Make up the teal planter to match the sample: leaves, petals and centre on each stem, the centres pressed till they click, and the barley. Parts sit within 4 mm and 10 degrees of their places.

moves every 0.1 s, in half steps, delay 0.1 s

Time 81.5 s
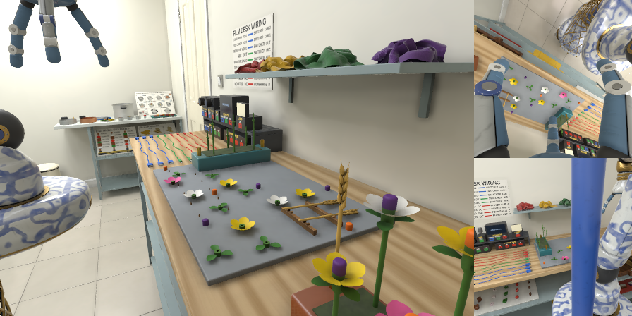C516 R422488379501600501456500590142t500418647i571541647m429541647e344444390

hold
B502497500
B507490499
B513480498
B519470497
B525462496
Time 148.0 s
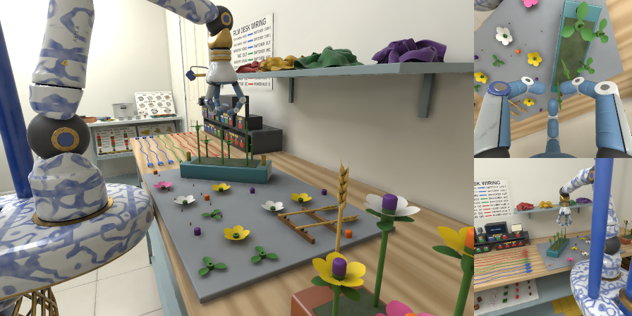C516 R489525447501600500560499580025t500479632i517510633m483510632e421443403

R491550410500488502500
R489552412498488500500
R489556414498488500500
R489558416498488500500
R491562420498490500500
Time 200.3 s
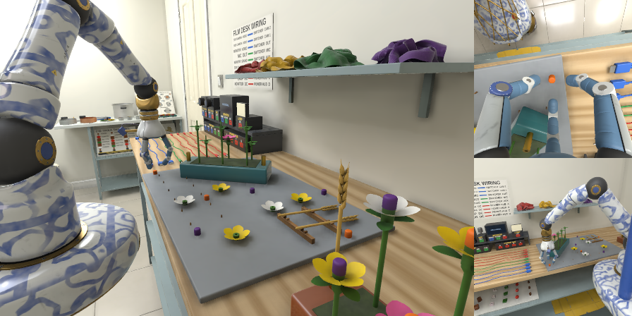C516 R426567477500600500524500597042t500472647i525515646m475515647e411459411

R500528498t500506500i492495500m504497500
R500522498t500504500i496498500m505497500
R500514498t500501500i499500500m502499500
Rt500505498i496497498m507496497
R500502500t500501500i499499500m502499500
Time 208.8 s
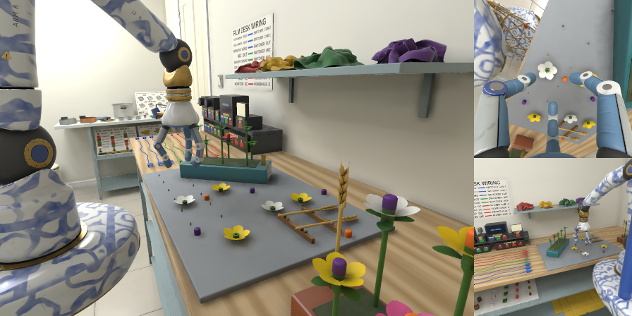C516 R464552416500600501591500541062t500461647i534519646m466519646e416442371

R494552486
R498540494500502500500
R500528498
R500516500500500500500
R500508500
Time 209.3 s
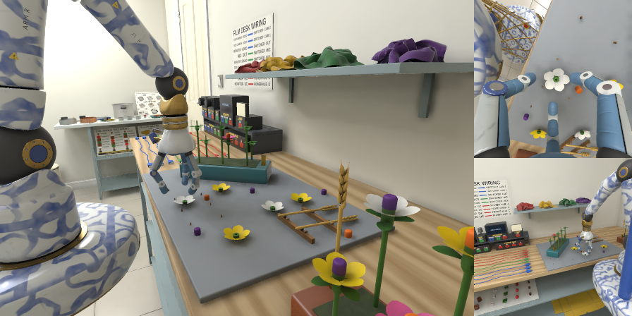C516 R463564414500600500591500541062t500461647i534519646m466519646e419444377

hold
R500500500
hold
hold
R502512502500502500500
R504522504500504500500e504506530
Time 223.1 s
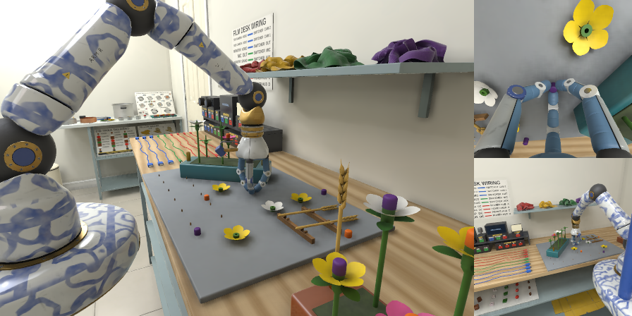C516 R510572431500600500524500597009t500488646i511506646m490506647e449465401

R500480500
R498458500
R490430502500504500500
R478408506500506500500
R464402510500508500500
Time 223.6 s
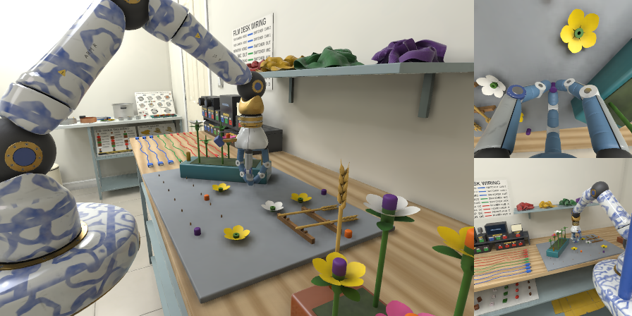C516 R508560432500600500526500597009t500488646i511506646m490506646e443458397

R452406517500510500500e446464479
R442412523498510502500
R434416527498512502500
R430422533500512500500
R427428541500512500500
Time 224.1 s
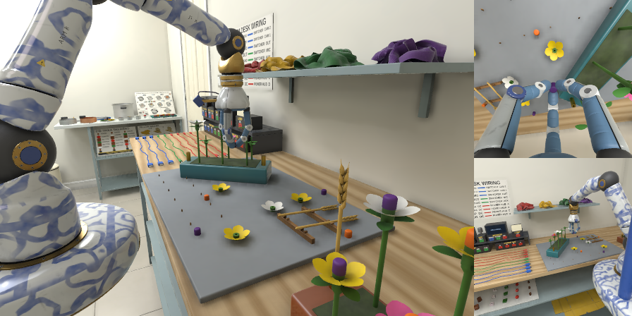C516 R493535437501600501535499594009t500488646i511506646m490506646e429449390

R427432549498512502500
R431436555498512502500
R435442565500510502500
R439450571500510502500
R453470575500508502500
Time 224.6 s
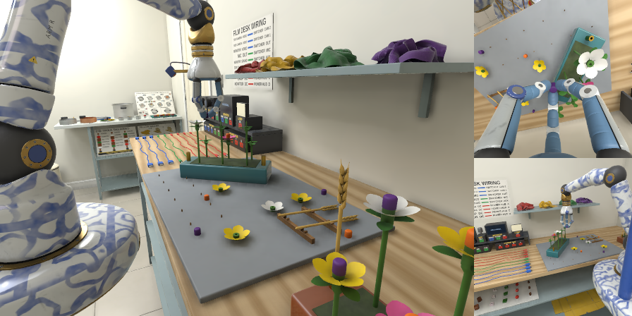C516 R474518452500600500545500589009t500488646i511506646m490506646e422448390

R467488570500506500500
R483514548
R492530522
R498528506
R500520500
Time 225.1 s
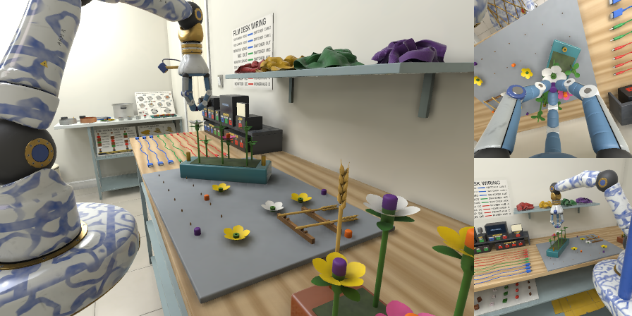C516 R467519464500600500548500588009t500488646i511506646m490506646e422451398

R500510500
R500504500
hold
hold
hold
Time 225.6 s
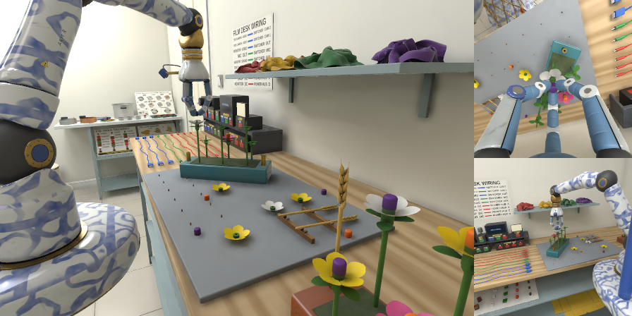C516 R467521465500600500548500588009t500488646i511506646m490506646e422452398

R500502498
R500506498
R500510500
R500512500
R500512500
R500510498
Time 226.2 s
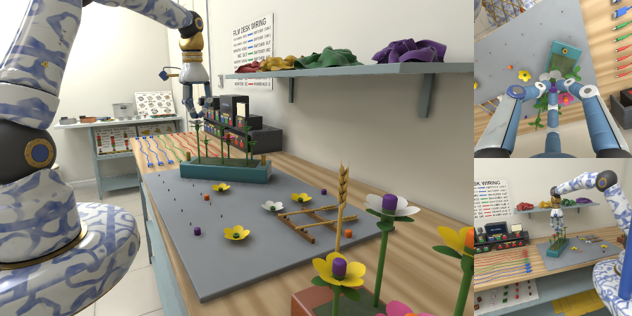C516 R467523465500600500548500588009t500488646i511506646m490506646e422452398

R500508500m510496495
R500508500
R500508500
R500506500
hold
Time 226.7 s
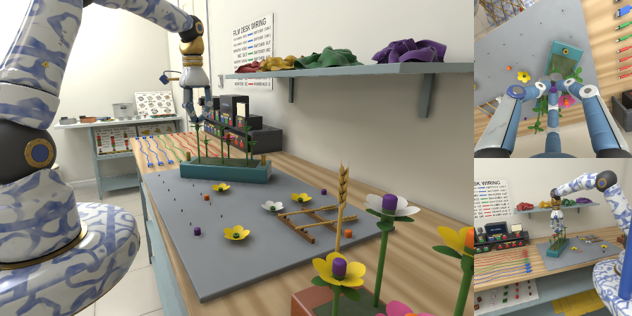C516 R467526465500600500548500588009t500488646i512506646m490506646e422452398

hold
R500500500
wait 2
R500496500t500506497i493496497m508496496
R500494500t500503499i497498499m504498499
Rt500499500i501500500m499500500
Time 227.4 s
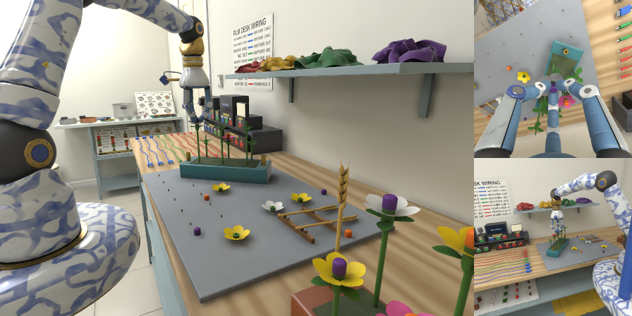C516 R468526464500600500548500588010t500488646i512506646m490507647e422452398

R500494500t500499500
R500494500t500498499i501501499m499501499
R500492500t500498499i502501499m498501499
R498484498t500496500i504503500m496503500
R496478492500498500500t500490500i509505500m491505500
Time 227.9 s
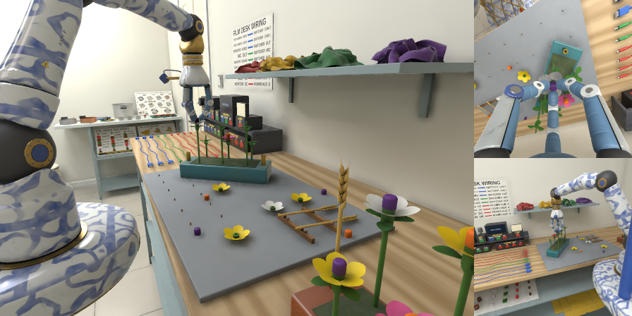C516 R467523464500600500548500588016t500484646i514508646m487508646e422451397

R486484464500488500500t500486500i513508500m487507500
R477498434500478502500t500483500i515509500m485509500
R483518424500470502500t500485500i514508500m486508500
R495538428498466500500
R507550438498464500500i504503500
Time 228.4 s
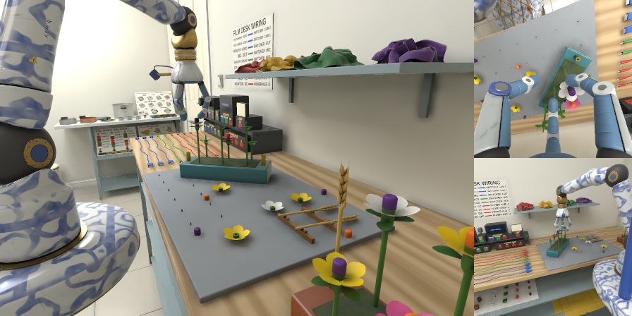C516 R464525451500600501531499595055t500464646i531518646m470518647e419445384

R515550446498464500500
R523550454498466500500
R532552462500466500500
R540554469500466502500e514506518
R546556473500464500500
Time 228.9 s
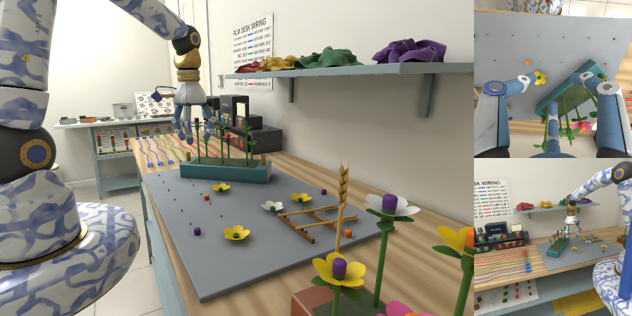C516 R470539438500600500497500600061t500461646i533519646m467519647e421445383

R552558479500464500500
R556562483500468500500
R552560491500474498500
R540554497500480498500
R522544498500488498500
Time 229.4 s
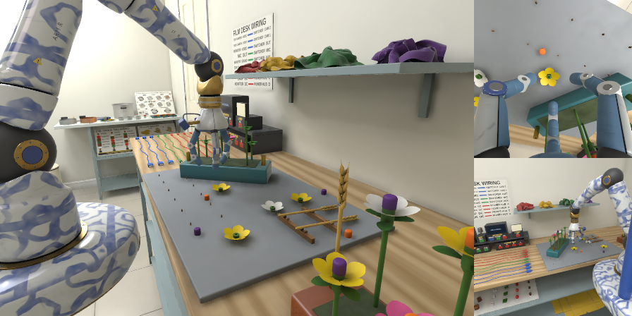C516 R484556434499600500468500595061t500461646i533519646m467519647e432451392

R510536500500494498500
R502524500
R500514500
R498506500
R498502500
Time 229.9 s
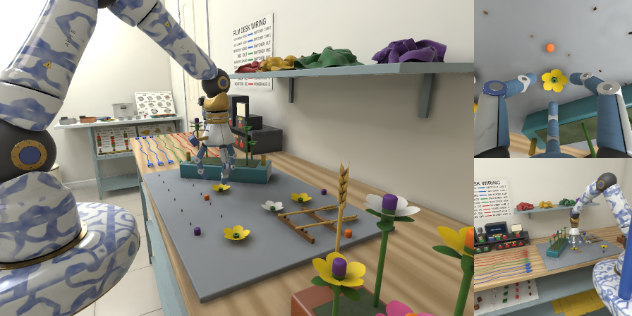C516 R486563433500600499464501593061t500461646i533519646m467519647e434453394

hold
R500500500
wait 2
R504508502
R506516502
R504522502502500502500
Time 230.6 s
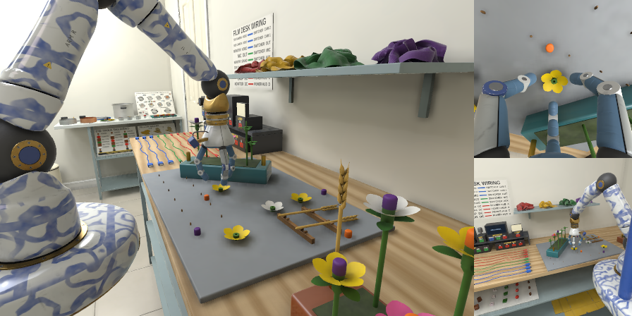C516 R487565434500600499464501593061t500461646i533519646m467519647e435454396

R502522500
R502516500
R500510500
hold
R500502500
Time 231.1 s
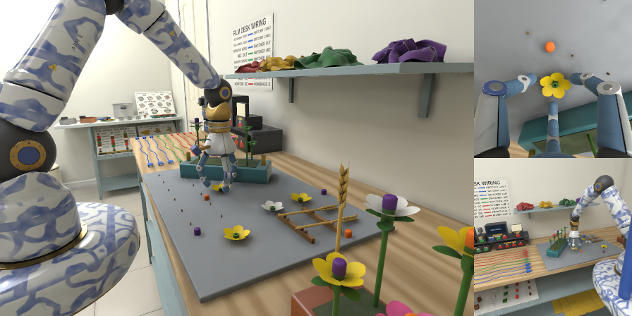C516 R487569434499600500464499593061t500461646i533519646m467519647e437455397

hold
hold
hold
Rt500504500i497498500m504497500
hold
Rt500504500i497498500m504497500
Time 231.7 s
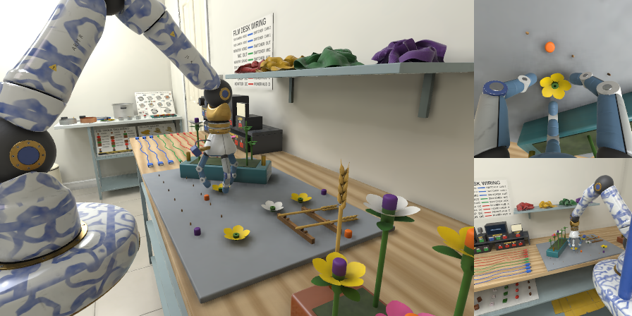C516 R487570434499600500464499593056t500464646i532518646m469518647e437455397

Rt500504500i497498500m504498500
Rt500504500i497498500m504498500
Rt500504500i497498500m504498500
Rt500504500i497498500m504498500
Rt500504500i497498500m504498500
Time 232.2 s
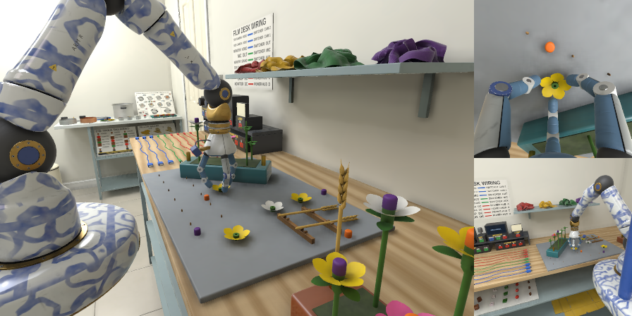C516 R487570434499600500464499593045t500470646i527516646m475515646e437455397

Rt500504500i497498500m504498500
Rt500504500i497498500m504498500
Rt500504500i497498500m504498500
Rt500504500i497498500m504498500
Rt500504500i497498500m504497500
